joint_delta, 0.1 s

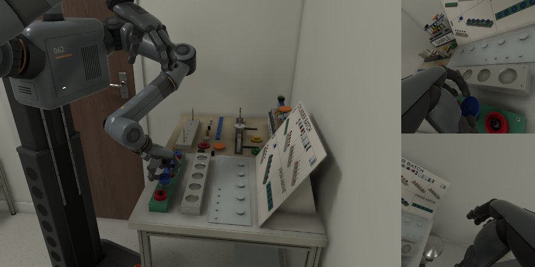R joints 83 66 -40 114 -103 102 -118, 468 -87 488, 0 0 -100, 100 0 0, 96, tips 17 -13 122, 29 106 123, 6 107 125, -18 107 121. L joints 76 22 -101 108 66 -104 173, 418 6 87, -3 3 -100, -39 -92 -2, 20, tips 16 -20 109, 26 -69 109, 6 -45 64, -13 -42 57. Torso joints 791. Base. Camera 902 -687 645, -41 81 -43, 89 45 0

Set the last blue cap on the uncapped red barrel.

R497502500502500498500500t500500500 L409481539478414451498485t503478491i498519490m500500500r500501500 T502 B500500500
